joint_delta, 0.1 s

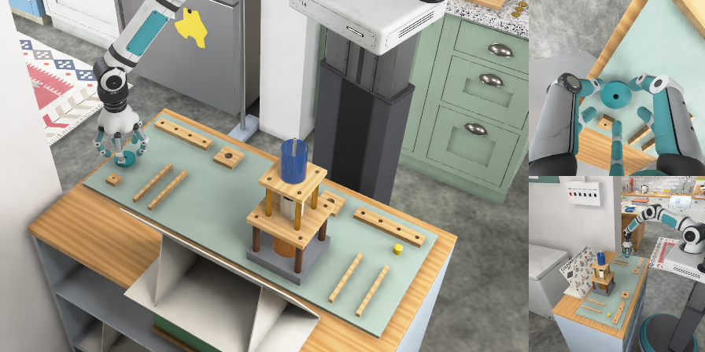R joints 19 74 63 0 43 -105, 680 -213 62, 0 0 -100, 8 100 0, 70, tips 0 -43 147, 40 -13 147, 25 35 147, -25 35 147, -41 -14 146. Torso joints 933. Base. Camera 1360 1018 1333, -50 -50 -71, -72 69 2

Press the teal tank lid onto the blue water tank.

R500502498500500500501t500500500i500501500m500500500r500500500l500500500 B500500500
